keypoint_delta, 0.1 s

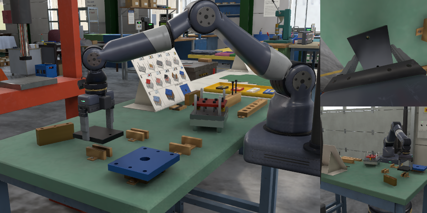R -191 323 1025, 0 100 0, 53 0 85, 96. Base. Camera 1252, 0 23 97, 100 1 0

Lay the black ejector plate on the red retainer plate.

R502495502506500509495500491
